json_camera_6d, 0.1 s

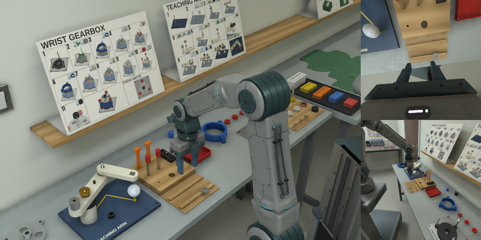R 23 154 1340, 0 85 53, 75 -35 56, 51. Base. Camera 989, 0 -84 -54
{"arm": {"position": [0.023, 0.154, 1.340], "rotation": [-0.661, -0.398, 0.636, 0.751, -0.355, 0.557], "gripper": 0.051}, "base": [0.000, 0.000, 0.000]}

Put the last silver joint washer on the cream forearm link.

{"arm": {"position": [0.039, 0.162, 1.353], "rotation": [-0.677, -0.390, 0.624, 0.736, -0.364, 0.571], "gripper": 0.052}, "base": [0.000, 0.000, 0.000]}
